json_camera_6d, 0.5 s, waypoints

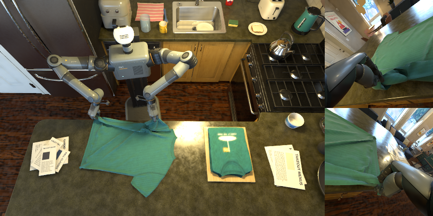R -513 73 1554, 1 45 89, -55 75 -37, 0, tips 16 37 124, 24 52 124, 6 50 126, -14 43 56. L -75 76 1462, 3 53 85, -29 -80 52, 0, tips 12 -49 119, 23 -35 118, 6 -64 127, -13 -48 119. Base. Camera 1459, -1 -46 -89
{"right": {"position": [-0.513, 0.073, 1.554], "rotation": [0.834, 0.489, -0.256, -0.552, 0.748, -0.370], "gripper": 0.000, "thumb": [0.016, 0.037, 0.124], "index": [0.024, 0.052, 0.124], "middle": [0.006, 0.050, 0.126], "ring": [-0.014, 0.043, 0.056]}, "left": {"position": [-0.075, 0.076, 1.462], "rotation": [-0.956, 0.262, -0.134, -0.293, -0.804, 0.517], "gripper": 0.000, "thumb": [0.012, -0.049, 0.119], "index": [0.023, -0.035, 0.118], "middle": [0.006, -0.064, 0.127], "ring": [-0.013, -0.048, 0.119]}, "base": [0.000, 0.000, 0.000]}

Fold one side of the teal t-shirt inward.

{"right": {"position": [-0.512, 0.069, 1.556], "rotation": [0.830, 0.493, -0.262, -0.558, 0.743, -0.369], "gripper": 0.000, "thumb": [0.022, 0.078, 0.101], "index": [0.022, 0.032, 0.115], "middle": [0.006, 0.028, 0.112], "ring": [-0.013, 0.042, 0.056]}, "left": {"position": [-0.073, 0.065, 1.468], "rotation": [-0.951, 0.276, -0.142, -0.309, -0.798, 0.517], "gripper": 0.000, "thumb": [0.022, -0.076, 0.103], "index": [0.022, -0.025, 0.112], "middle": [0.006, -0.045, 0.118], "ring": [-0.013, -0.048, 0.118]}, "base": [0.000, 0.000, 0.000]}
